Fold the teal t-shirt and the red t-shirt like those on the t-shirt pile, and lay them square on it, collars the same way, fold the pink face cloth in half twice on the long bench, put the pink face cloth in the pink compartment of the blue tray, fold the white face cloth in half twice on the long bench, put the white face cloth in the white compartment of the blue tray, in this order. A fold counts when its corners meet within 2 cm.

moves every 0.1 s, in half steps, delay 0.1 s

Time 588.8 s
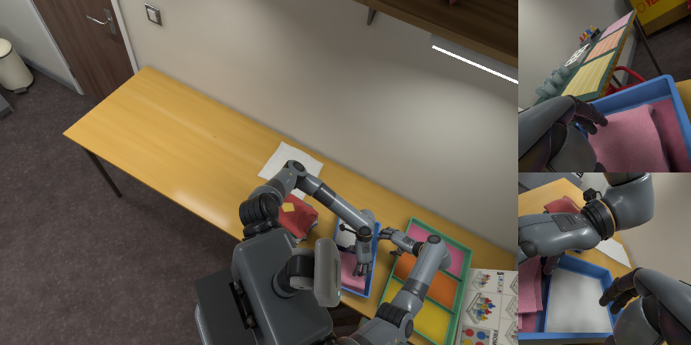C559 R672798339492599511439486578060t517509623i527585625m506585625r484585621e628735261 L637811323502600491484510598089t517506623i528401625m506401625r483401621e558740388

L497478537496472499500
L498476541496468499500
L497476544497466499500
L494480543497466499500
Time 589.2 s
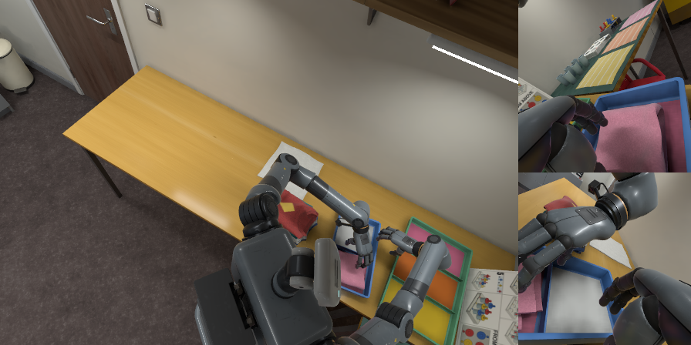C559 R672798339492599511439486578060t517509623i527585625m506585625r484585621e628735261 L637806331505599489465512593089t517506623i528401625m506401625r483401621e550738394

L494482543497466499500
L494484541497470499500
L496488529497476499500
L498494518500484500500e484488510
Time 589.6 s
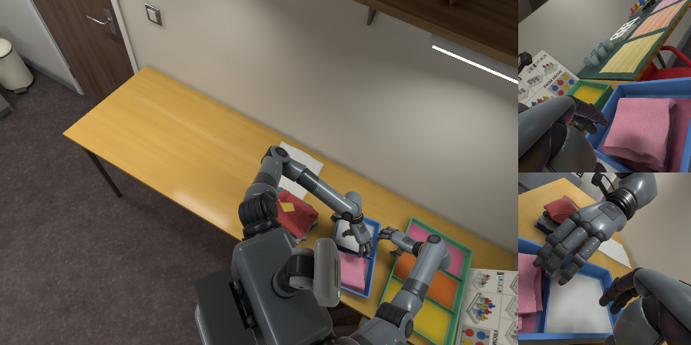C559 R672798339492599511439486578060t517509623i527585625m506585625r484585621e628735261 L636802340509599489443514581089t517506623i528401625m506401625r483401621e541734399

L501498508500492500500e494490507
hold
hold
hold
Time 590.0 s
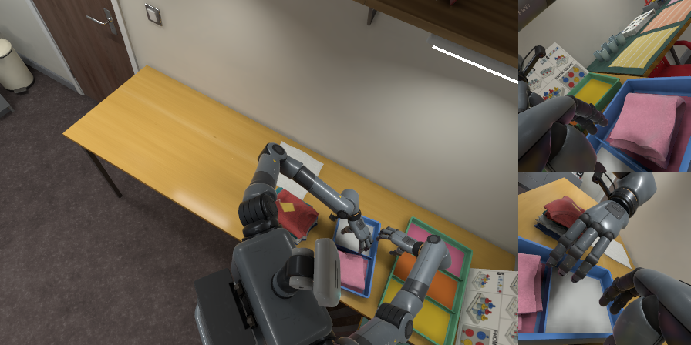C559 R672798339492599511439486578060t517509623i527585625m506585625r484585621e628735261 L636801343510599489437515576089t517506623i528401625m506401625r483401621e539732400

Lt500499501
Lt517496501i501492498m500497500r500499500
Lt545466497i502477490m500486498r499491498
Lt557437480i504467481m500466492r498481496
Lt538417461i503470479m500459484r497467486
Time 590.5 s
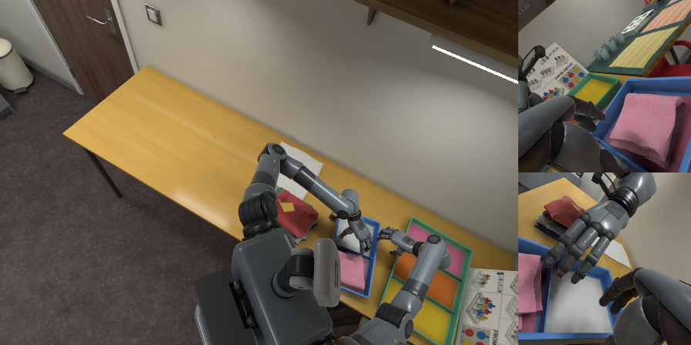C559 R672798339492599511439486578060t517509623i527585625m506585625r484585621e628735261 L636801343510599489437514576084t550489624i530386619m506391624r482395620e539732400

Lt502423454m500466481r497467480
Lt483451469i501492492m500483488r498481487
Lt481477487i501495494m500494494r499491492
Lt488494500i500500501m500507506
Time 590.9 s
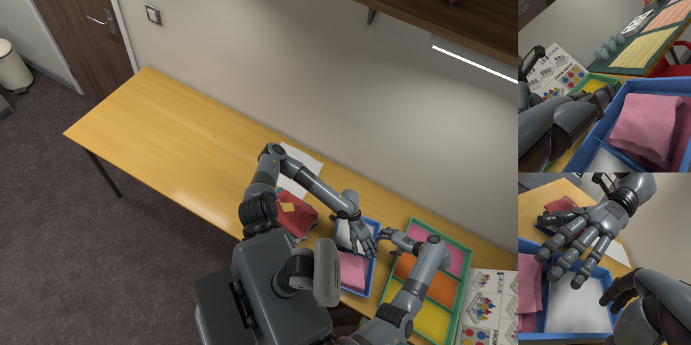C559 R672798339492599511439486578060t517509623i527585625m506585625r484585621e628735261 L636801343510599489437514576030t567402576i533361601m506351605r479360602e539732400

Lt492506510i499509509m500547521r503524515
Lt489514515i497523518m500595501r507578513
Lt481519516i497525517m500594459r508600475
Lt481514509i498518510m500557444r505571441
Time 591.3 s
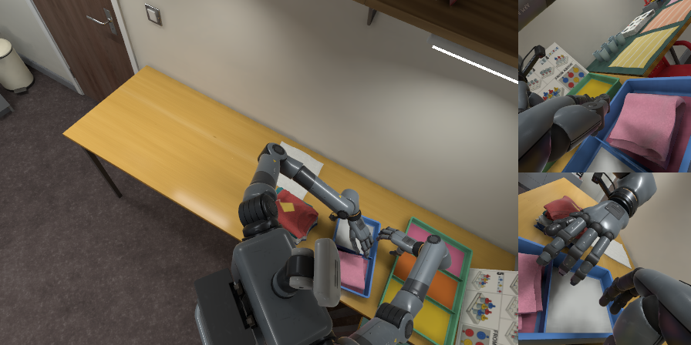C559 R672798339492599511439486578060t517509623i527585625m506585625r484585621e628735261 L636801343510599489437514576000t554409587i531376613m506427620r484415620e539732400

Lt485510504i499510505
Lt493506502m500502487
Lt497504501m500500493r500499494
Lt499501499m500499495
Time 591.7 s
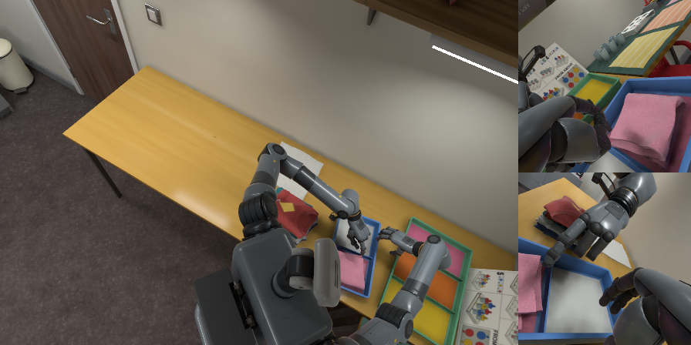C559 R672798339492599511439486578060t517509623i527585625m506585625r484585621e628735261 L636801343510599489437514576000t536421594i530389620m506460569r487463560e539732400

Rt516509501i501510499m500504501r500501500 Lt499501500
Rt542529495i502523496m500519501r499510500
Rt553552479i504542483m500543495r497532495
Rt537568462i505542478m500551485r496541489
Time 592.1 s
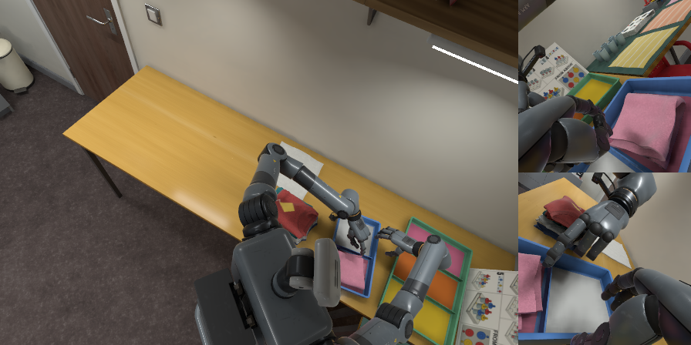C559 R672798339492599511439486578058t548525623i529602623m506598626r483592621e628735261 L636801343510599489437514576000t535423594i530390620m506459565r487462559e539732400

Rt496569456i504531478m500540482r496544478
Rt484545470i502515487m500520487r497528481
Rt490516489i501505495m500510491r499510492
Rt496501501i500497503m500497502r500498502
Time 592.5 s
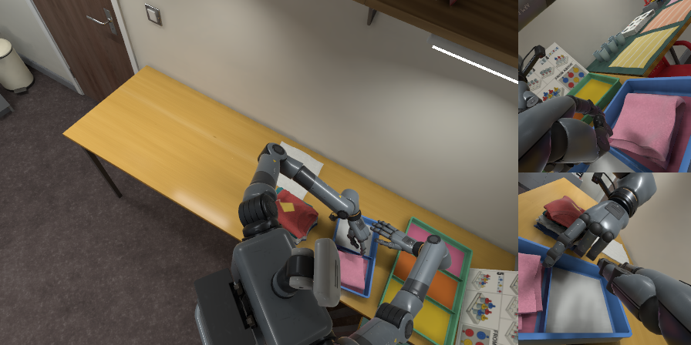C559 R672798339492599511439486578027t563600576i533640599m506646608r478641600e628735261 L636801343510599489437514576000t535423594i530390620m506459565r487462559e539732400

Rt495492510i499488511m500451519r503470518
Rt487486515i497477518m500404500r507421511
Rt479482515i498480514m500406458r508403469
Rt479485509m500445443r505432444
